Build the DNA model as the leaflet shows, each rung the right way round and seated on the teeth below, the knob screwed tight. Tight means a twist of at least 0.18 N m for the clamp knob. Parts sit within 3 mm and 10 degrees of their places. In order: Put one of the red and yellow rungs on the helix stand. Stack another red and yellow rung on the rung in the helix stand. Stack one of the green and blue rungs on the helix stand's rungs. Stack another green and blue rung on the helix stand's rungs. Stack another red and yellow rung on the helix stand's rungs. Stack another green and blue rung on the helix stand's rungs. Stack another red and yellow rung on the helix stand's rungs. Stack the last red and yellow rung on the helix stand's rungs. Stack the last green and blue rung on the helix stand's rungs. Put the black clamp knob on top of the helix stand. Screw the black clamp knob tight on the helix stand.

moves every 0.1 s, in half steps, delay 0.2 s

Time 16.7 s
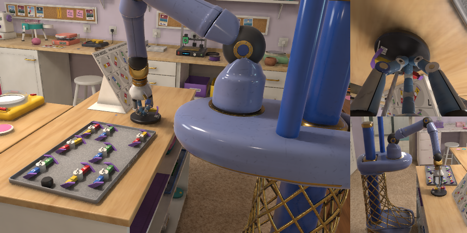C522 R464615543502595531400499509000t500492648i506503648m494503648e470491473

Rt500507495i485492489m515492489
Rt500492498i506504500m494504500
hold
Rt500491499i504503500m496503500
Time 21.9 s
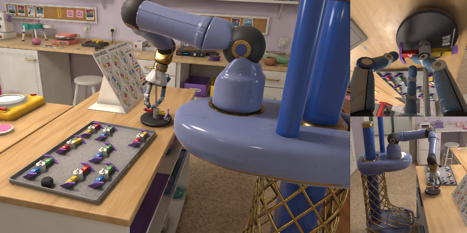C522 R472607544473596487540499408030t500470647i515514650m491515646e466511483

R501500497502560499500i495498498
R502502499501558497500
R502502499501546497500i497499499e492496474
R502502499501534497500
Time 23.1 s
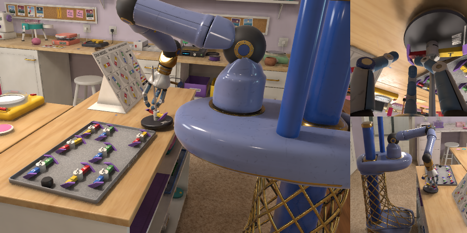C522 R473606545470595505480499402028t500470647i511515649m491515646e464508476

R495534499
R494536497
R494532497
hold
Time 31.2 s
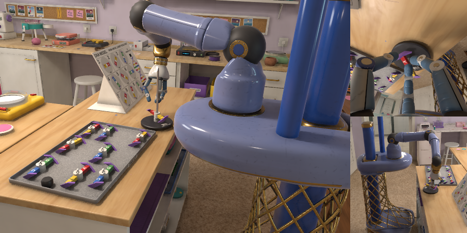C522 R478604551496596472599500484020t500470647i510506647m490506647e471515494

R497504490499446498500
R498502489499446498500e488510484
R499502487500446500500
R499502482500446500500
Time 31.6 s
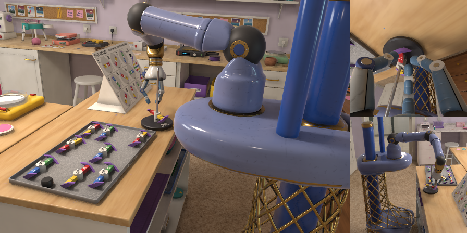C522 R478604549510596472595499530020t500470647i510506647m490506647e469517491

R501502481500452500500
R503504473500468500500
R504504467499486498500
R504502479
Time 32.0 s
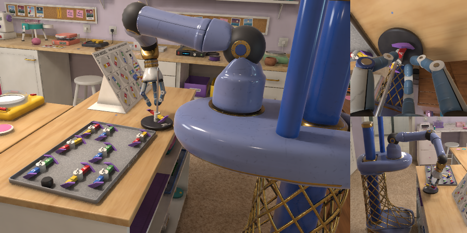C522 R479605544517596476582500557020t500470647i510506647m490506647e466515484

R503500494500500500500
hold
hold
R498514501e498514501
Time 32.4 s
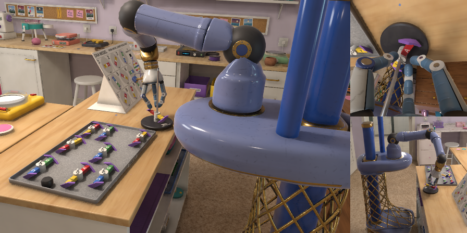C522 R479605542517596477581499558020t500470647i510506647m490506647e465515482

R497530502500502500500e499524505
R499536503e500526507
R501532502
R500518500
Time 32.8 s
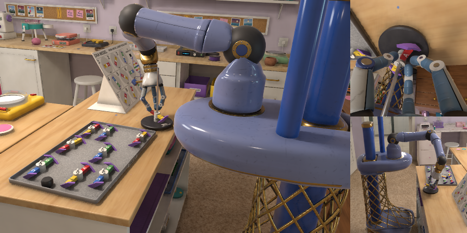C522 R479611542517596476582499557020t500470647i510506647m490506647e465519483

hold
R500500500
hold
Rt500503500i498499500m502499500
Rt500505500i496497500m504498500
Rt500505500
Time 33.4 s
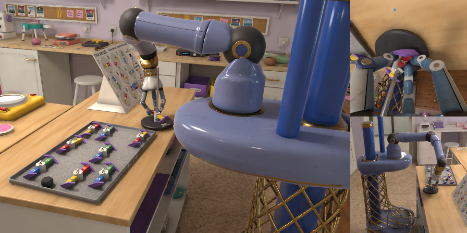C522 R479613542517596476582499557019t500470647i510506647m490506647e465520483

Rt500505500i495497500m505497500
Rt500505500
Rt500503500
Rt500508496i488494492m511494492
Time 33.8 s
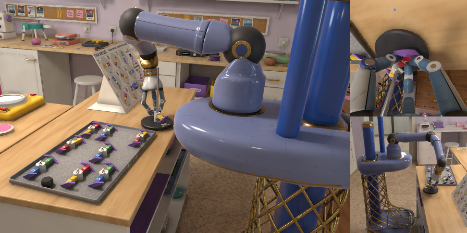C522 R479613542517596476582499557010t500476647i507504648m493504648e465520483

Rt500517492i478488483m521488483
R502496499503500501500t500523487i471484474m528484474
R502494499503502501500t500522489i472485476m528485476
R504494500501514502500t500522489i472485476
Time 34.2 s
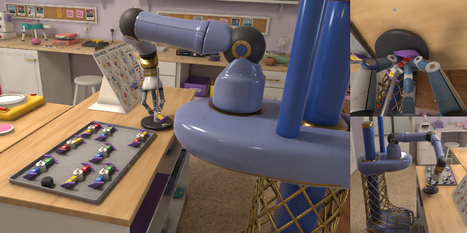C522 R479613542517596477582499557006t500478646i505502646m495502646e465520483

R508498502500526500500
R510498501500530500500
R510498501500532500500
R510500501500532500500
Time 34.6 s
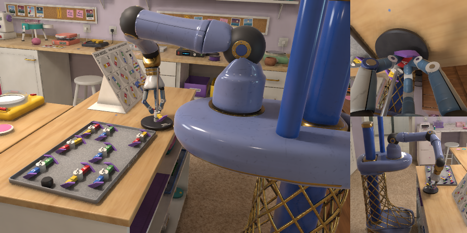C522 R480612542513596475590499543006t500478646i505502646m495502646e466519484

R509500499500532500500e503500505
R509500499500532500500e502502503
R509500499500532500500
R511500498500530500500
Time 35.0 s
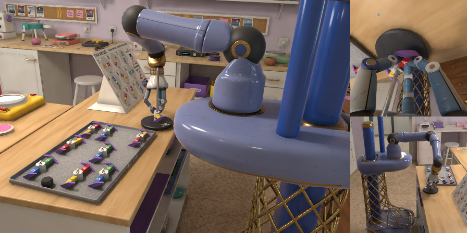C522 R482612542506596473598499519006t500478646i505502646m495502646e467518486

R510498497500530500500
R510498497500532500500
R510500497500532500500
R509500495500532500500e501498502
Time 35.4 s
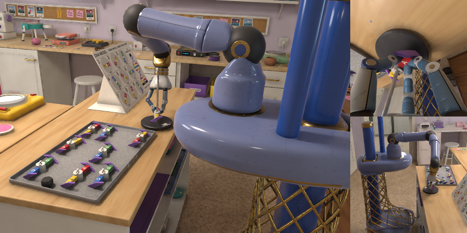C522 R484612542500596473600499495006t500478646i505502646m495502646e468517488

R508498493500532500500
R508498493500530500500
R508500493500530500500
R509500492500532500500
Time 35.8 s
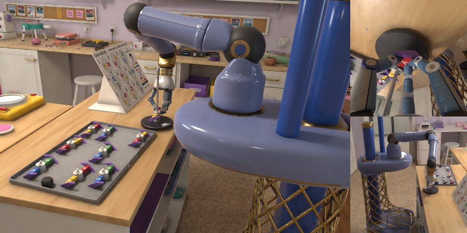C522 R485612540493596474596499471006t500478646i505502646m495502646e468516488

R508500493500532500500e500500500
R507500492500532500500e498500497
R507500492500530500500e498498497
R505500493500530500500
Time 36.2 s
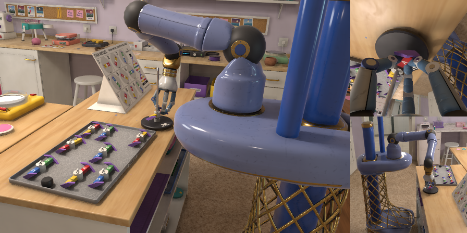C522 R486612539486596476585499448006t500478646i505502646m495502646e468515488

R503500494500530500500
R502506496500518500500
R501510497
R499508498500504500500
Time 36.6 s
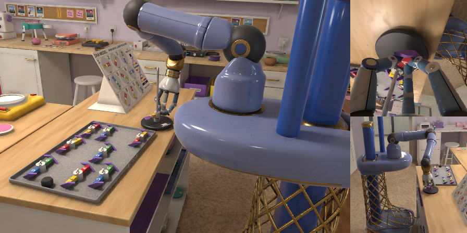C522 R487613538482596479573499432006t500478646i505502646m495502646e468514487

R499504498500506500500
hold
hold
R500500500
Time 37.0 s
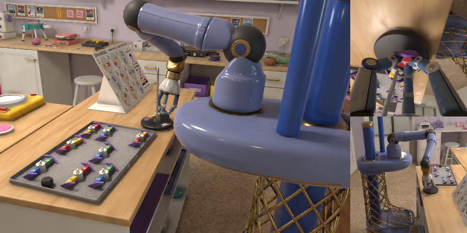C522 R487614538481596480571499430006t500478646i505502646m495502646e468514487

hold
Rt500503498i488494492m511494492
Rt500488500i505504501m495504501
Rt500489499
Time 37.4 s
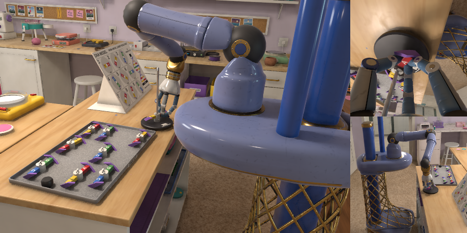C522 R487614538481596480571499430006t500478646i505502646m495502646e468514487

Rt500489499
Rt500497500
Rt500502501
Rt500504502
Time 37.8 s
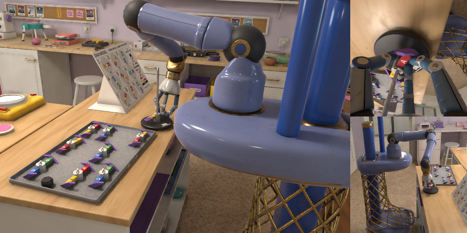C522 R487614538481596480572499430022t500466645i510506647m490506647e468514487

hold
hold
Rt500501500
hold
hold
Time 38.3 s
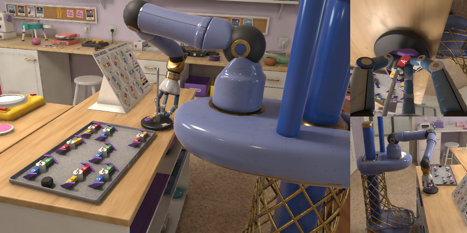C522 R487614538481596480572499430019t500470647i510506647m490506647e468514487

R501476502
R501454509
R499452542e513488518
R488460571498498501500e522502538
R453478555498494501500e511508524
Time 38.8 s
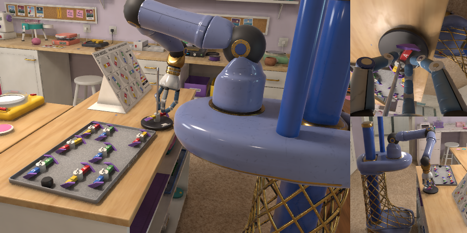C522 R487607542481596480571500430019t500470647i510506647m490506647e469511488

R415492517500490500500e491508489
R396498484500488500500e480504465
R395502466500488500500e477502456
R398500455501488502500e476500449
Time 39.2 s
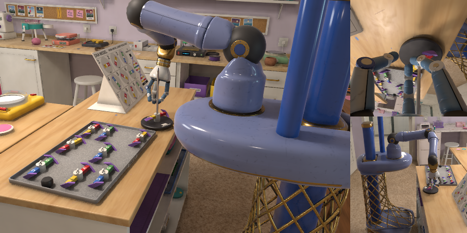C522 R471604547483596478576498435019t500470647i510506647m490506647e468512488

R405498447501488502500e477498444
R408500437499488503500e479500443
R413502430499488503500
R422502425498488501500
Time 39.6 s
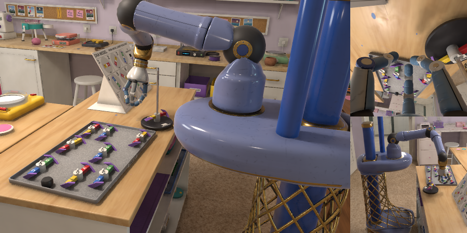C522 R449604535485596476582499443019t500470647i510506647m490506647e463512476

R426500420498486501500
R426500420498486501500e488500440
R427502422500488500500e489506441
R429508421500490500500e492506447
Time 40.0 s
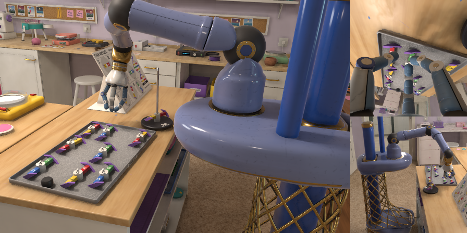C522 R433604518487596474587499451019t500470647i510506647m490506647e460511463

R434516425499492503500e495510455
R455528450
R480534477
R494524494
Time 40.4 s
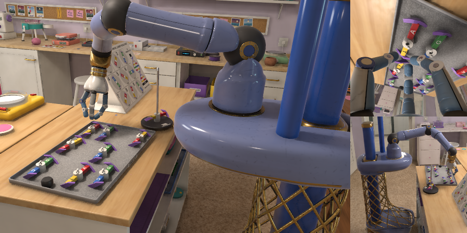C522 R419608503488596473590499457019t500470647i510506647m490506647e459514453

hold
R502500499500500500500
hold
B500501500
B500507500
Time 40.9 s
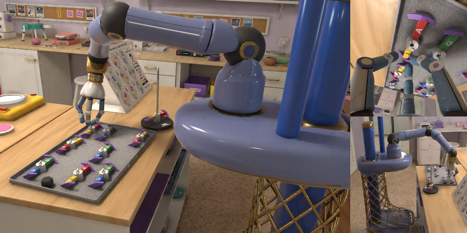C522 R419611502488596473590499457019t500470647i510506647m490506647e459516453

B500519500
B500530500
B500536500
B500537500
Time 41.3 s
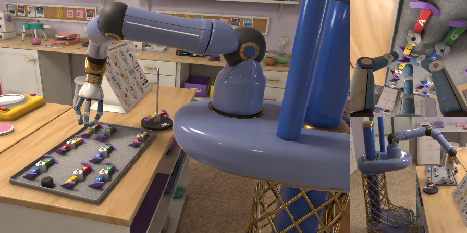C522 R417611494488596473590499457019t500470647i510506647m490506647e457516445

B500532500
B499521501
R500500504 B499509500
hold
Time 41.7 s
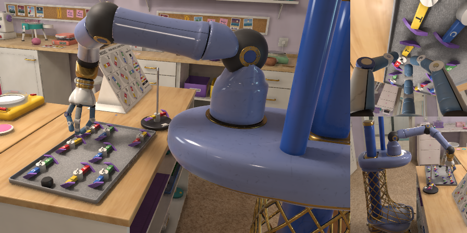C522 R414611481488596473590499457019t500470647i510506647m490506647e455516432

hold
hold
hold
hold
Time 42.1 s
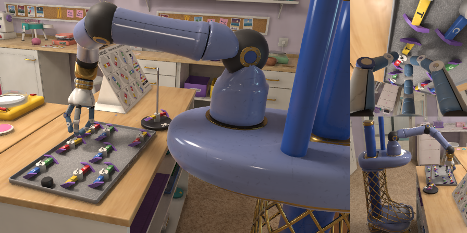C522 R415611481488596473590499457019t500470647i510506647m490506647e455516432

R502522499
R502544499
R500546500
R502536499
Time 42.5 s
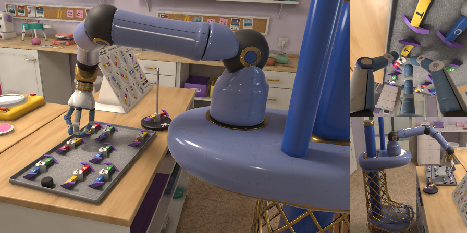C522 R415617481488596473590499457019t500470647i510506647m490506647e454518433

R502520499
hold
Ri501499500
Ri502499500
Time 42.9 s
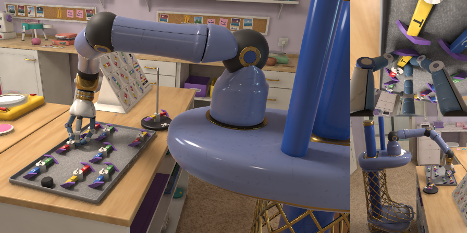C522 R415621481488596473590499457019t500470647i509506647m490506647e454521434

Rt500503500i498498500m503498500
Rt500505500i496497500m505497500
Rt500505500
Rt500505500i495497500m505497500
Rt500505500
Rt500501500i498499499m503499499
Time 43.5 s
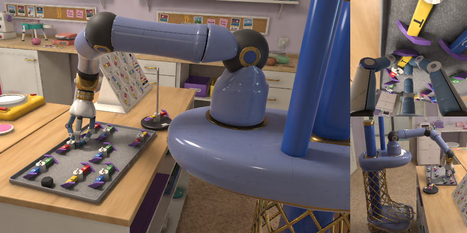C522 R415621481488596473590499457011t500475647i507504647m493504648e454521434

R500498500t500509496i488493491m513493491
R500484500t500517491i478487482m523487481
R500466500t500524488i471484475m529484474e501484490
R499450498t500517492i478488483m522488482e503474485
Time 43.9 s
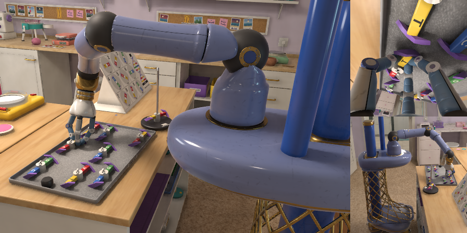C522 R415618481488596473590499457007t500477646i506502646m495502646e454520434

R501446497t500515493i479490485m520489484e504470486
R502462499e503476494
Rt500516493i478489484m522488483
Rt500515493i480489485m521489484
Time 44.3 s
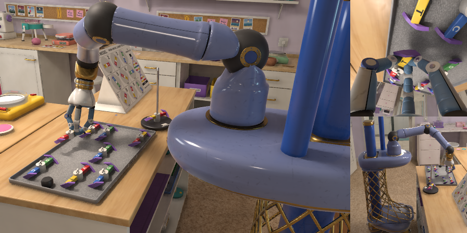C522 R415609480488596473590499456006t500477646i505502646m495502646e455515431

hold
R502496503
R515484514
R531466526500498500500
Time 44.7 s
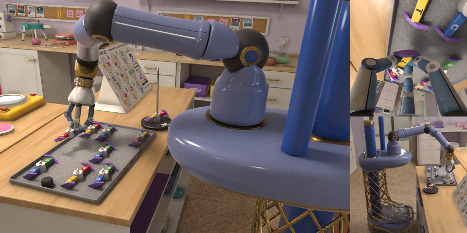C522 R415609481488596473590499457006t500477646i505502646m495502646e455514431

R548448539500494500500
R558436549500492500500t500516493i478489484m522488483
R561432555498492501500t500518491i476487481m524487480e514464531
R563430558497490499500t500520490i474486478m527485477e515468538
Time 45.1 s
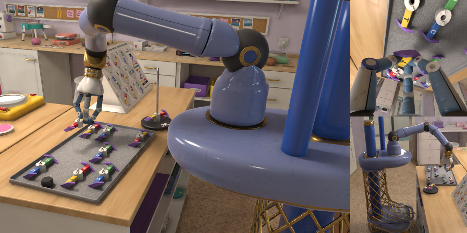C522 R427597490488596473592500460006t500478646i505502646m495502646e457507435

R566428559499488498500t500521489i472485477m528485476e517466541
R566426559499488498500e519464542
R567428556499488498500e521468545
R566430559497490499500i473485477e524472546
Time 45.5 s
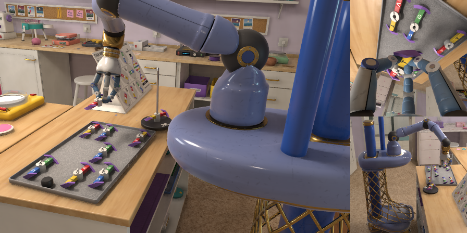C522 R439583502490595472594500467006t500478645i505502646m495502646e460499444

R563428561497490499500e525476552
R564428563499488498500
R567432561499488498500
R567436561497490499500
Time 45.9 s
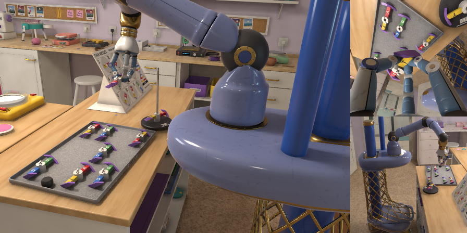C522 R454567515493595470597499475006t500478645i505502646m495502646e466492455

R572446565498490501500
R577460569498490501500e538502566
R578478568499492498500t500518491i475487480m525486479e539510568
R576494564499494498500t500515493i479489484m522488483e550500566
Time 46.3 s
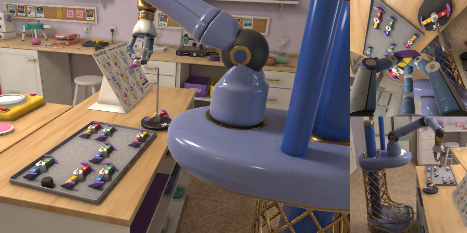C522 R470555529495595469599500483006t500478645i505502646m495502646e475490468

R557504548500496500500t500514494i480489485m521489485e541498548
R538512529
R518524515
R507528508
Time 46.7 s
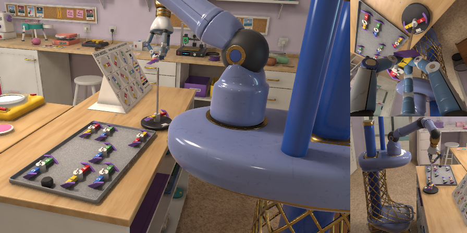C522 R483556541497595468599499486006t500478646i505502646m495502646e483490480

R502518503
hold
hold
hold
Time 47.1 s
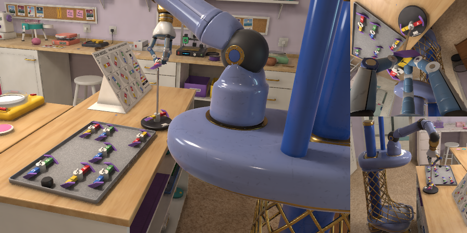C522 R484559541497595468599499486006t500477646i505502646m495502646e483492481

hold
hold
hold
R499498498
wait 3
R503508501497500499500
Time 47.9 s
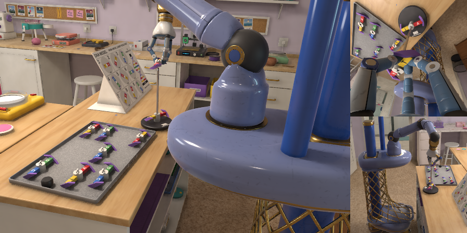C522 R484559541497595468599499486006t500477646i505502646m495502646e483492481

R503516501496498500500
hold
R500502500498500501500
hold
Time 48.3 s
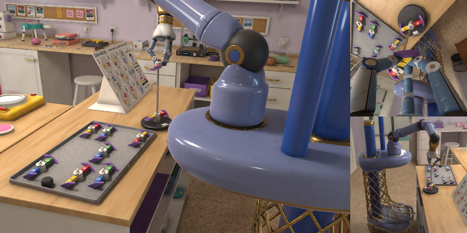C522 R484561541497594466599498487006t500477646i505502646m495502646e483494482

hold
R497500499
R497502499
R499508498
R499512498
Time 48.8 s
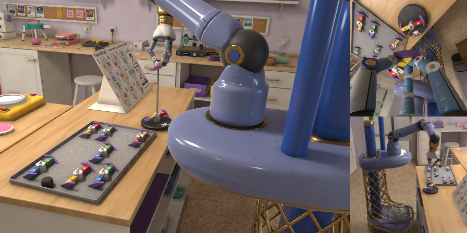C522 R484561541497594466599499487006t500477646i505502646m495502646e483494482

R500508500
hold
R500500500
hold
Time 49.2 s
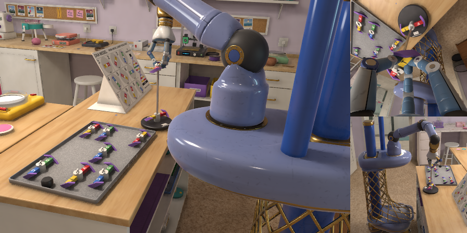C522 R484563541497594466599499487006t500477646i505502646m495502646e483494482

R500500500
R501500502502500499500
R501502502502500496500
R501512502
R500520500
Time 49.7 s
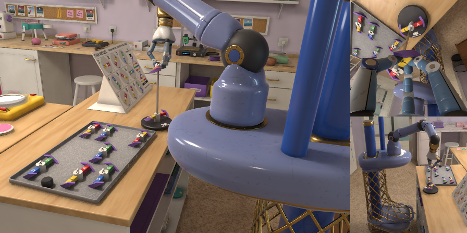C522 R484564541498594467599497487006t500477646i505502646m495502646e482494482

R500514500
R500506500
hold
hold
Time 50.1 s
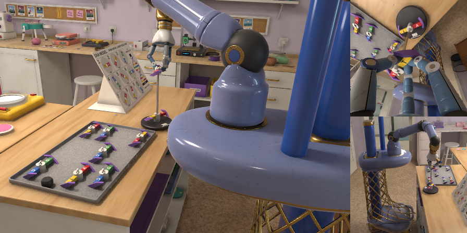C522 R484566541498594467599497487006t500477646i505502646m495502646e482496482

R500522500
R500548500
R500570500e488534507
R501584497e486542508
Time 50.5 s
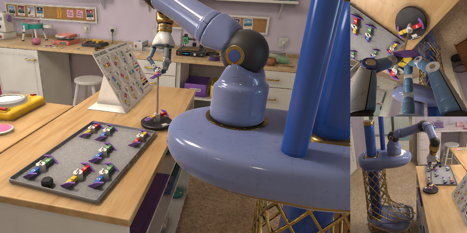C522 R484572541498594467599497487006t500477646i505502646m495502646e481498483

R498592501501500502500t500516493i479489484m522488483e490546510
R499592503t500518491i476487481m525487480e495548515
R499590503501502502500t500520490i474486478m527485477e497550515
R499584503t500521490i473485477m528485476
